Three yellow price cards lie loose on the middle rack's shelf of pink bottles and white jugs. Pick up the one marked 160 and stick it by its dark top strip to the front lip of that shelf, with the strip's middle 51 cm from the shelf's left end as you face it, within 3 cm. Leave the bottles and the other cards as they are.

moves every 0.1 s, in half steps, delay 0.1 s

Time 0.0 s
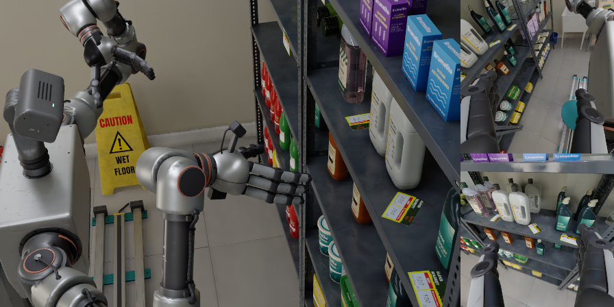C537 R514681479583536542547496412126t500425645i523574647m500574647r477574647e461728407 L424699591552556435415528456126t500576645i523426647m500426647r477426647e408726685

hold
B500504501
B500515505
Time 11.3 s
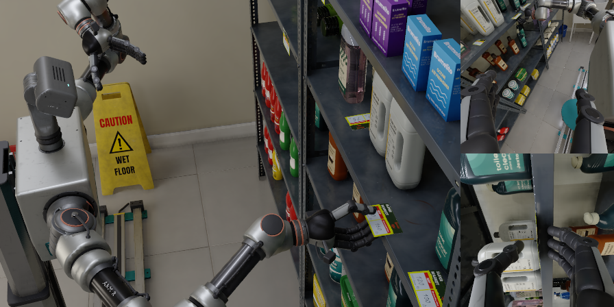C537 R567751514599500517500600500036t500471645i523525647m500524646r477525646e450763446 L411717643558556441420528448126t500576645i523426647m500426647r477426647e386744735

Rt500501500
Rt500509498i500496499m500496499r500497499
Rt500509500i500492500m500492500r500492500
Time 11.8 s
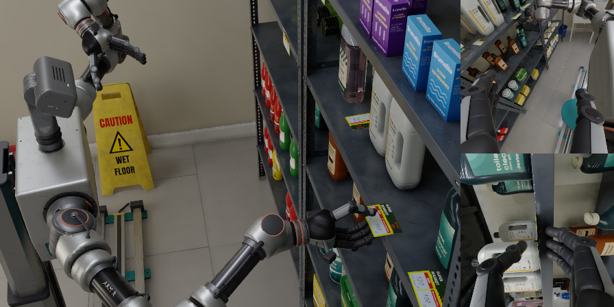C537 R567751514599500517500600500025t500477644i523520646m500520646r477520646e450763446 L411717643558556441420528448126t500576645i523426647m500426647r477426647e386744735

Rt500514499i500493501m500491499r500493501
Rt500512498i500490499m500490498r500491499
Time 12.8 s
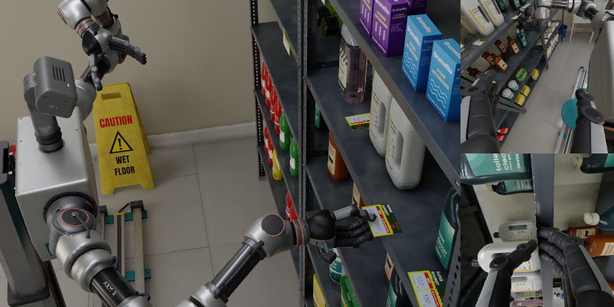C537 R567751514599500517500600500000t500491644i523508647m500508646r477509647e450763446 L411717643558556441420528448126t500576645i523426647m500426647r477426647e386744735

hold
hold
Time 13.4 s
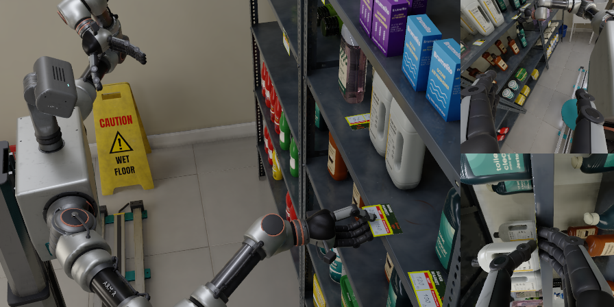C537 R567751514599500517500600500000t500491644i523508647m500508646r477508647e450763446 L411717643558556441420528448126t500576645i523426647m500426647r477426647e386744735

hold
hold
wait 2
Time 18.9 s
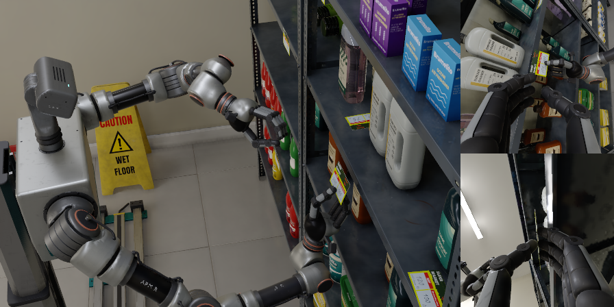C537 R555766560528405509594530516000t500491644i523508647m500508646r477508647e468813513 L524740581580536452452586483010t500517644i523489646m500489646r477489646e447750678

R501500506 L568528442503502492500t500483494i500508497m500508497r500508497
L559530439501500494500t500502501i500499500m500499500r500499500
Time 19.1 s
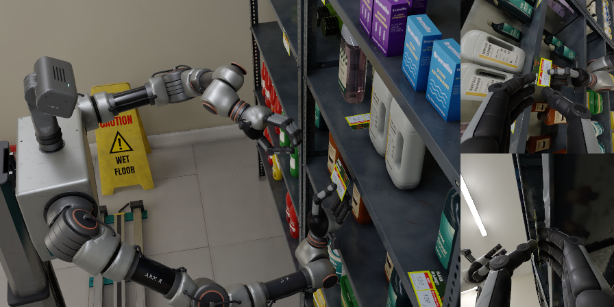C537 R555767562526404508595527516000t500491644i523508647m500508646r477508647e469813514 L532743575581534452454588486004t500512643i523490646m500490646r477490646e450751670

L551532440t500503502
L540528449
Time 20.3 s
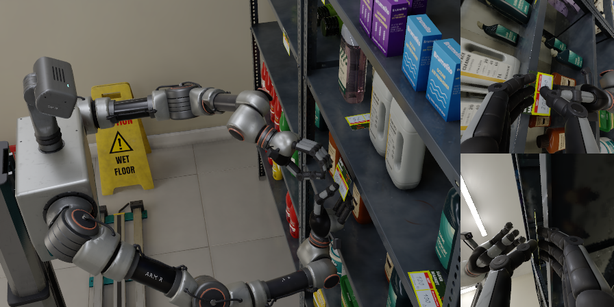C537 R557767561526404508595527516000t500491644i523508647m500508646r477508647e471810516 L547751561581533451455588485007t500513645i523489647m500489646r477489647e453754653

R522502499500500498500e521468522 L540514493496502502500
R518500500e519472522 L530506499
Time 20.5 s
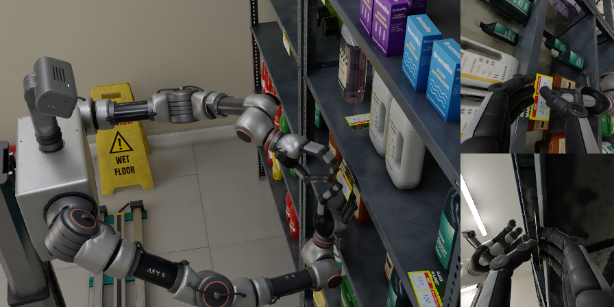C537 R560767562525404509595526516000t500491644i523508647m500508646r477508647e473806518 L552753559580533450454587484007t500513645i523489647m500489646r477489647e453755649

R510498499 L522500501
L521500504
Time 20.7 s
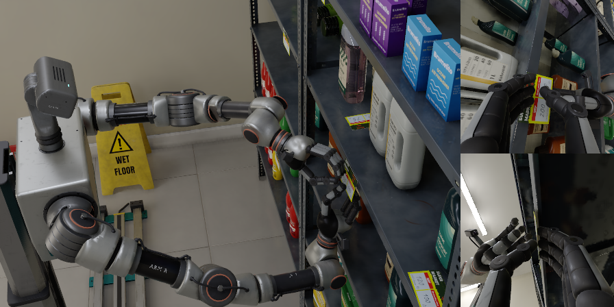C537 R562767562525404509595526516000t500491644i523508647m500508646r477508647e475804520 L555753559580533449454587483007t500513645i523489647m500489646r477489647e453755647

L516500502
L514500502
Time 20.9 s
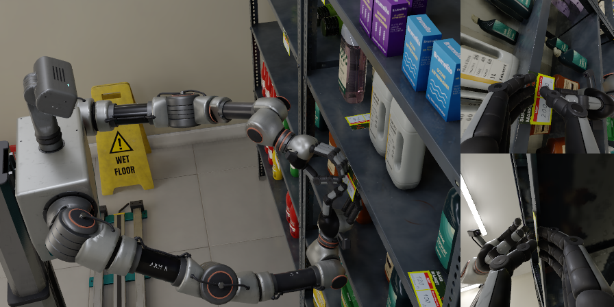C537 R562767562525404509595526516000t500491644i523508647m500508646r477508647e475804520 L557753560580533449454587483007t500513645i523489647m500489646r477490646e453755645

L510502503r500498501
Lr500496502
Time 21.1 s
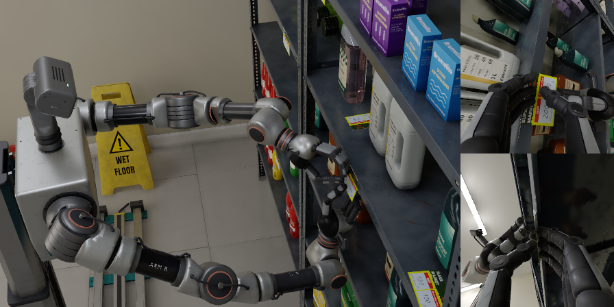C537 R561767561525404509595526516000t500491644i523508647m500508646r477508647e474804520 L558753560580532449454587483007t500513645i523489647m500489646r477492645e453755644

Lr500495502
Lr500494502
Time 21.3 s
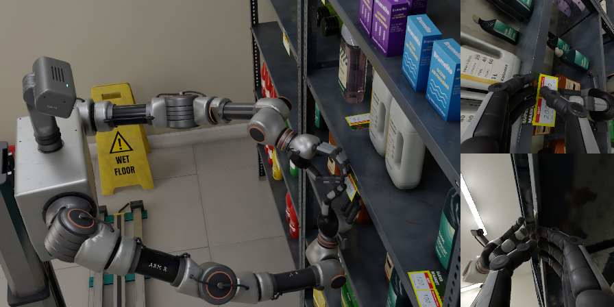C537 R561767561525404509595526516000t500491644i523508647m500508646r477508647e474804520 L558753560580532449454587483007t500513645i523489647m500489646r477493645e453755645

Lr500493503
Lr500492503
R506502501
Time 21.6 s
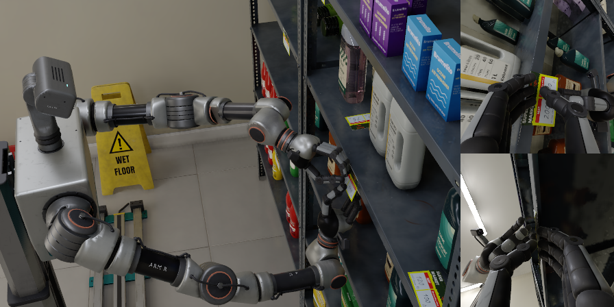C537 R561767561525404509595526516000t500491644i523508647m500508646r477508647e474804520 L558753560580532449454587483007t500513645i523489647m500489646r477492645e453755645

Lr500491504
R506504501 Lr500490504
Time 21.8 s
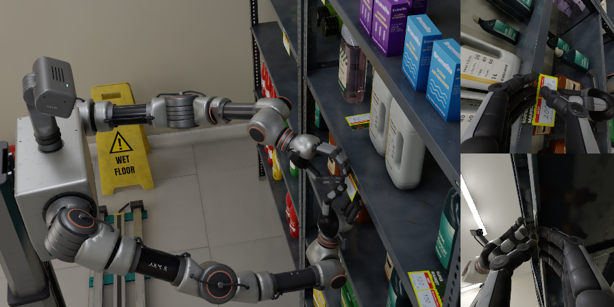C537 R562767562525404509595526516000t500491644i523508647m500508646r477508647e475804520 L558753560580532450454587483007t500513645i523489647m500489646r477492645e453755645

Lr500489504
R504502502 Lr500489504
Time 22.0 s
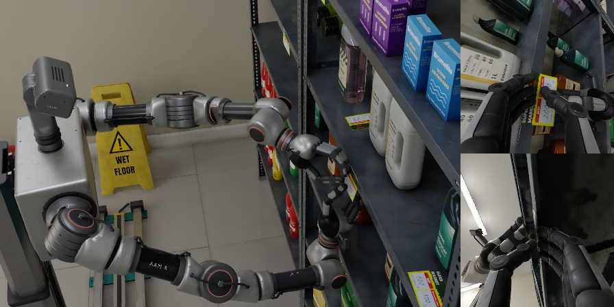C537 R562767562525404509595526516000t500491644i523508647m500508646r477508647e475803521 L558753560580532450454587483007t500513645i523489647m500489646r477492645e453755645

Lr500488504
Rt500492501i500506500m500507501r500505500 Lr500488505
Rt500485501i500511500m500514501r500511500 Lr500487505
Rt500476500i500516500m500522500r500516500 Lr500486505
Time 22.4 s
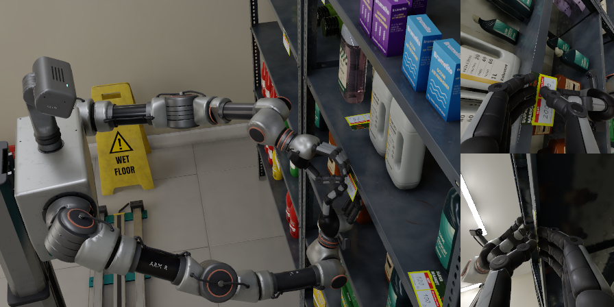C537 R562767562525404509595526516003t500489645i523510647m500510646r477510647e475803521 L558753560580532450454587483007t500513645i523489647m500489646r477492645e453755645

Rt500479500i500517500m500519500r500517500
Rt500481500i500519500m500518500r500519500 Lr500485505
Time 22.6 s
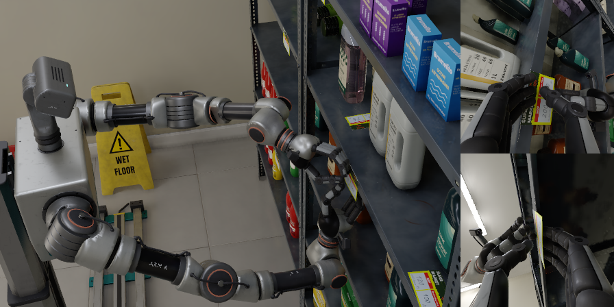C537 R562767562525404509595526516029t500477645i523520647m500523647r477520647e475803521 L558753560580532450454587483007t500513645i523489647m500489646r477492646e453755645

Rt500484500i500519500m500515500r500519500
Lr500484505
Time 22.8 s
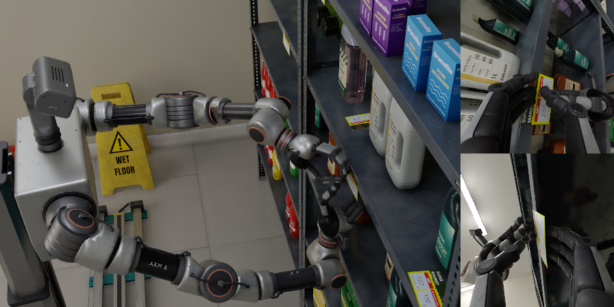C537 R562767562525404509595526516048t500467645i523530647m500532647r477530647e475803521 L558753560580532450454587483007t500513645i523489647m500489646r477492646e453755645

Lr500483505
hold
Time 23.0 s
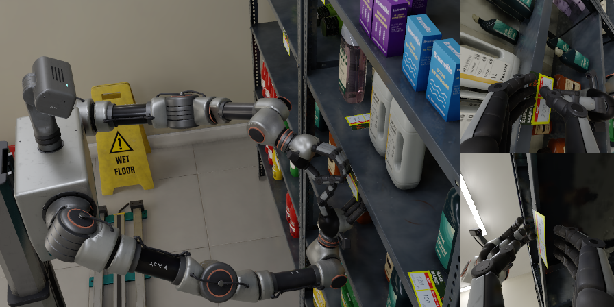C537 R562767562525404509595526516061t500461645i523539647m500539647r477539647e475803521 L558753560580532450454587483006t500513645i523489647m500489646r477491646e453755645

Rt500496500 Lr500482505
Rt500496500
R506502501t500496500 Lr500481505
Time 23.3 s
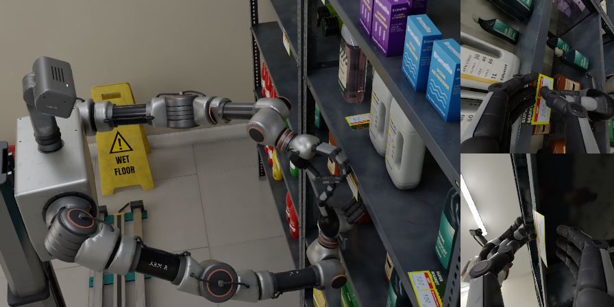C537 R562767562525404509595526516063t500459645i523541647m500540646r477541647e475803521 L557753560580533450454587483006t500513645i523489647m500489646r477491646e453755645

R506508501500500502500t500496500
R504518500499500506500t500496500 Lr500480505
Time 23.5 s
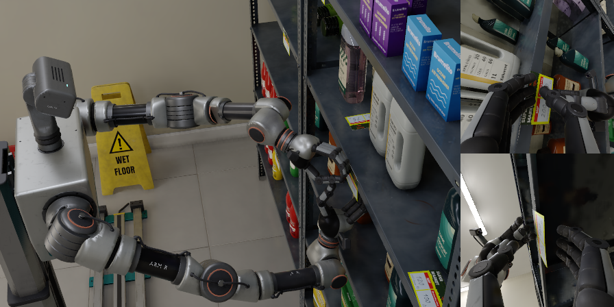C537 R562767562525403509595526516065t500458645i523541647m500540646r477541647e475803521 L557753560580533450454587483006t500512645i523489647m500489646r477491646e453755645

R502528500499500508500t500498500
R500536498499500510500t500501500 Lr500480505
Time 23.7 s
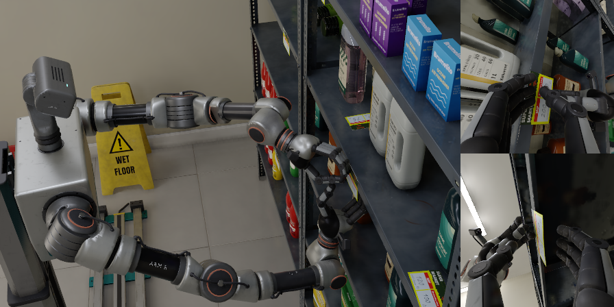C537 R562769562527404509595528516067t500456645i523541647m500540646r477541647e474805520 L557753560580533450454587483006t500513645i523489647m500489646r477491646e453755645

R492536497498500514500 L506504501r500479505
R473530489496500519500 L498504500
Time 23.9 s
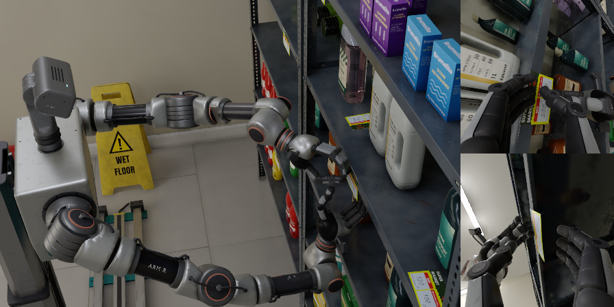C537 R561773562531405509593532516067t500456645i523541647m500540646r477541647e471809516 L557753560580533450454587483006t500513645i523489647m500489646r477491646e453755645

R451522479496500521500 L486500502
R430510470497500523500 L474496501r500482504
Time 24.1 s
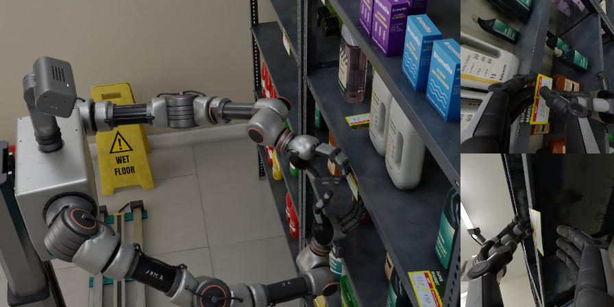C537 R558776560538408511591540515066t500457645i523541647m500540646r477541647e465816506 L556754560580533450454587483006t500513645i523489647m500489646r477485648e453755647

R419496465497500523500 L457490515
R413482460496498521500 L438480537r500503499e496506573
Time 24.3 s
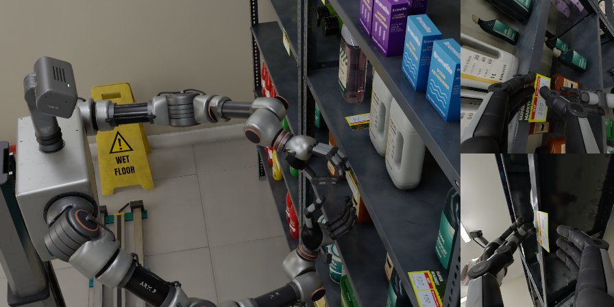C537 R550776556547412512586548514066t500457645i523541647m500540646r477541647e456822495 L553753560580532450454587483006t500513645i523489647m500489646r477473651e453755652

R421476463496498517500e457516443 L426472553r500514497e490502588
R434478471495500513500e440514436 L422470559r500517496
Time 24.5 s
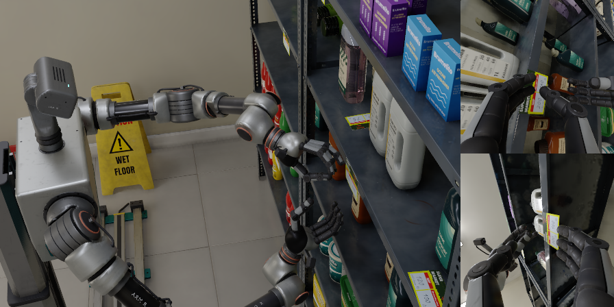C537 R541774552554417513582555514066t500457645i523541647m500540646r477541647e448824485 L546751565580532450454587483006t500513645i523489647m500489646r477473650e452755661

R457486479497500510500 L430474554
R481494488 L443478543
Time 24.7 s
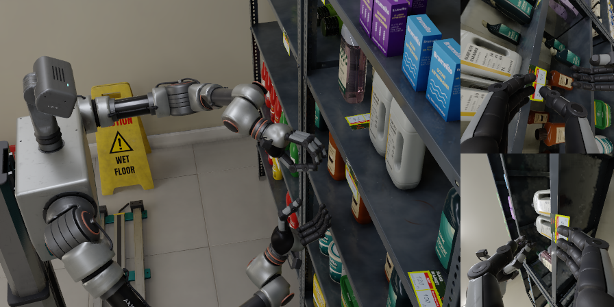C537 R535772549558420515579560513066t500457645i523541647m500540646r477541647e443826480 L537747571580532450455587483006t500513645i523489647m500489646r477484648e450755670

L463484528
hold
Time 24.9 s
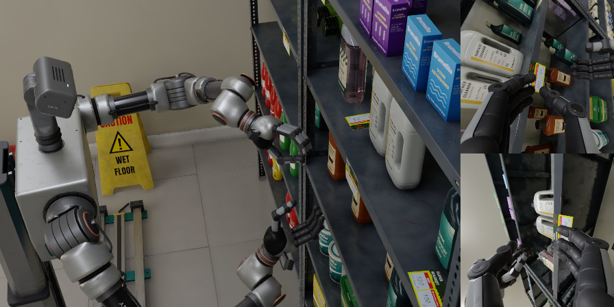C537 R533772548559421514578561513066t500457645i523541647m500540646r477541647e442826479 L532745575580532449454587483006t500513645i523489647m500489646r477488647e449754675

L498500502
hold
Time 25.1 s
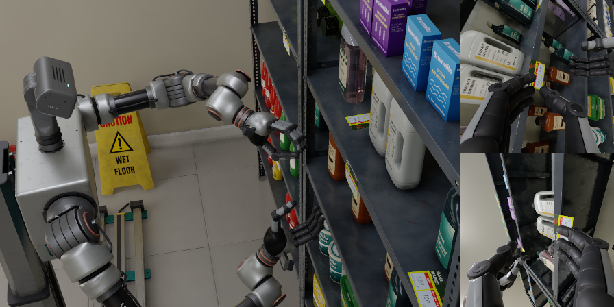C537 R534772548559420514579560513066t500457645i523541647m500540646r477541647e442826480 L531745576580532449454587483006t500513645i523489647m500489646r477488647e449754675

R500500500
hold
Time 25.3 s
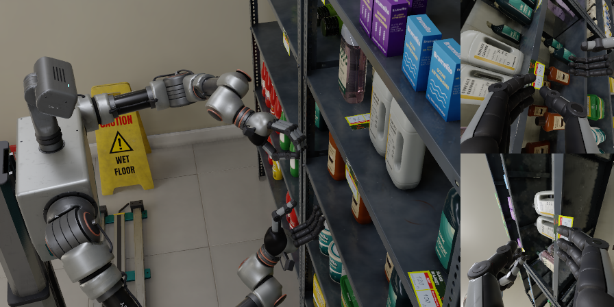C537 R534772548559420514579560513066t500457645i523541647m500540646r477541647e443826480 L531745576580533449454587483006t500513645i523489647m500489646r477488647e449754675

hold
R498500500
hold
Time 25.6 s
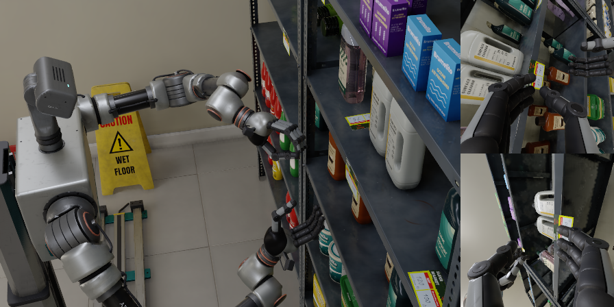C537 R534772548559420514579560513066t500457645i523541647m500540646r477541647e442826480 L531745576580533449454587483006t500513645i523489647m500489646r477488647e449754675

hold
hold
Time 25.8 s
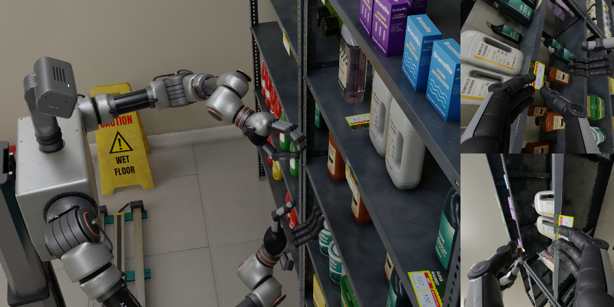C537 R533772548559420514579560513066t500457645i523541647m500540646r477541647e442826480 L531745576580533449454587483006t500513645i523489647m500489646r477488647e449754675

hold
hold
